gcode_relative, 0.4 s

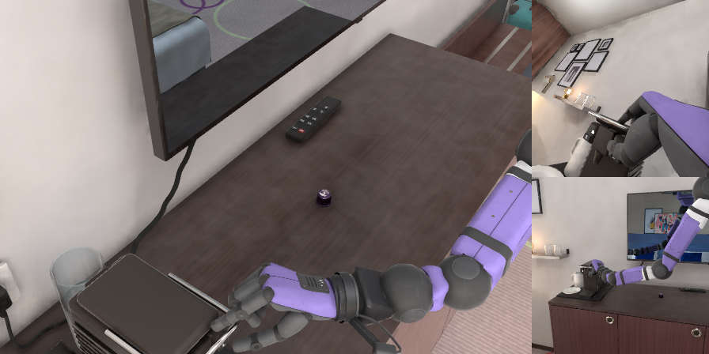R 639 -240 1139, 71 -49 -51, 25 -50 83, 13, tips 15 25 122, 15 71 123, 7 36 87, -8 31 79, -18 32 70. Camera 953 51 1779, -60 -45 -66, -60 80 0

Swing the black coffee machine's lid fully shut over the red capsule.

G91 G1 X-6.8 Y8.6 Z14.8 A0.5 B-0.3 C-0.2 S31.9
M100 (thumb) -0.1 -2.7 0.1
M100 (index) -0.1 2.4 0.8
